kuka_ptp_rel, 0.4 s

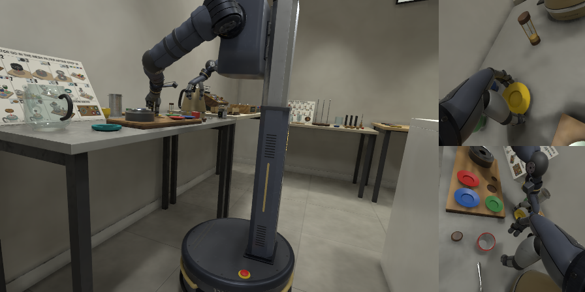R joints 55 89 -72 125 92 -41 -19, 400 -300 934, 0 0 -100, 65 76 0, 51, tips 15 14 124, 24 79 125, 6 80 125, -10 40 66, -22 39 59. L joints 62 -5 -81 57 47 -48 23, 587 -173 826, 1 -1 -100, -71 70 -1, 73, tips 15 -3 125, 24 -91 125, 6 -90 125, -9 -41 58, -21 -41 52. Torso joints 712. Base. Camera -228 1029 931, 32 -93 -19, -94 -34 7

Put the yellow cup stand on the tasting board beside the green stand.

R: PTP_REL {A1 -0.04, A2 -0.03, A3 -0.04, A4 0.03, A5 -0.14, A6 0.06, A7 0.09}
R: GRIP(50.7)
L: PTP_REL {A1 3.21, A2 1.61, A3 -3.47, A4 3.17, A5 2.67, A6 -0.24, A7 3.23}
L: GRIP(58.3)
L: SET_ring({ring_x -0.4, ring_y -1.2, ring_z -1.1})
